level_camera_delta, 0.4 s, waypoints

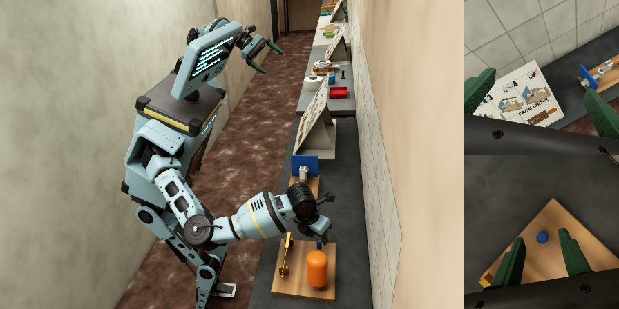R 170 824 848, 26 94 22, 65 0 -76, 42. L 113 428 1474, 72 56 -41, -67 43 -60, 110. Base. Camera 887, -6 50 86, 99 13 0

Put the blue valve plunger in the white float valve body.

R505520504 L500500500 B500500500
